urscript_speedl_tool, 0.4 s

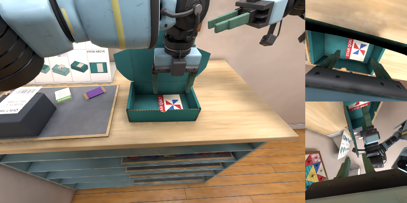R 171 87 371, -95 32 -5, 4 -5 -100, 36. L 61 245 295, 0 100 0, 100 0 3, 92. Base. Head -3 46. Camera 1181, 0 72 70, 100 0 0

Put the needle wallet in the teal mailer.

speedl(in_tool([0.000, 0.000, 0.000, 0.00, 0.00, 0.00]), a=5) # right
rq_move(172) # right
speedl(in_tool([-0.008, -0.073, -0.021, 0.00, 0.00, 0.00]), a=5) # left
rq_move(50) # left
set_base([0.000, 0.000, 0.000])
set_head([0.00, 0.00])
